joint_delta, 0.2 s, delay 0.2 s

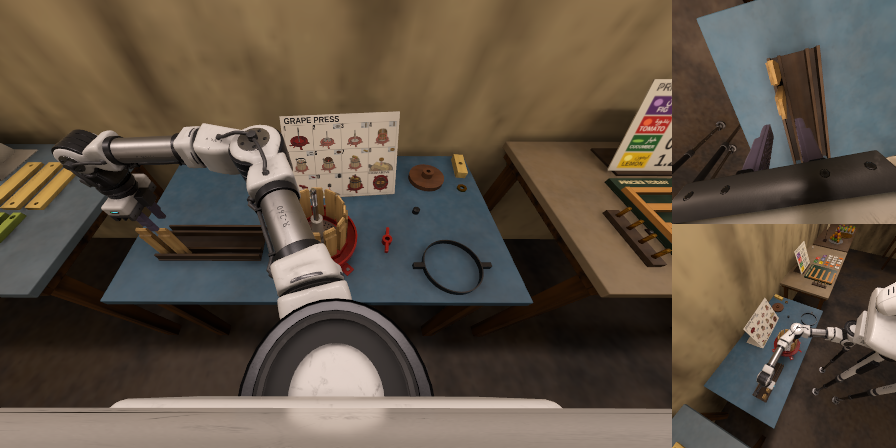R joints -15 95 -95 74 -83 87 -1, 618 487 954, -1 -1 -100, 100 0 -1, 32. Torso joints 685. Base. Head 0 54. Camera 243 1 1467, 58 0 -81, 0 -100 0

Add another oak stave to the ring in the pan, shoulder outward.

R490496498489496494501500 B500500500
